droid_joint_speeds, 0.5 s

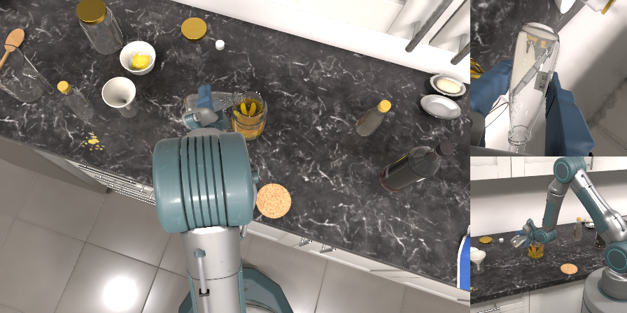R joints 21 44 124 0 -58 69, 650 -232 187, 88 -33 -35, 43 23 87, 52. Torso joints 355. Camera 226 -96 1040, 26 -14 -95, -45 -89 1

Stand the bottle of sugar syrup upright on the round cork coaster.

[0.19, -0.15, 0.43, -0.38, -0.29, -0.53, 0.53, 0.000]
